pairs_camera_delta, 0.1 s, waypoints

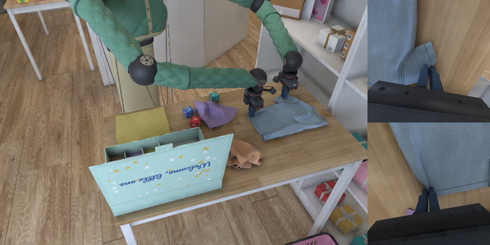R 330 -43 1409, 4 73 68, 27 65 -71, 5. L 522 -140 1501, 4 73 69, -27 -65 71, 7. Base. Camera 962, -4 -73 -68

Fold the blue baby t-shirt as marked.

R: position x=+1 y=+2 z=-1 rotation rx=+0.1 ry=-0.2 rz=+0.3 grip=-1 | L: position x=+0 y=+3 z=+1 rotation rx=-0.3 ry=+0.1 rz=+0.0 grip=-5 | base forward=+0 left=+0 turn_left=+0.0
